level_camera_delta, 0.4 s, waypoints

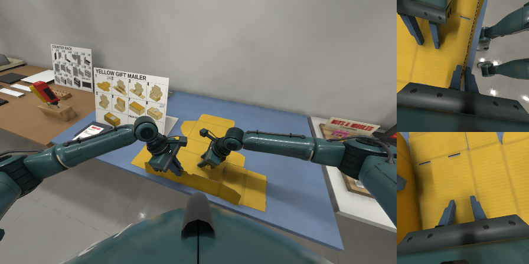R 16 521 347, -48 86 17, 34 0 94, 35. L -72 471 269, 38 91 -13, -33 0 -94, 9. Base. Head 0 45. Camera 539, 0 71 71, 100 0 0

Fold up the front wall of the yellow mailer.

R500506499500501499501 L488510484499500500501 B500500500 E499500
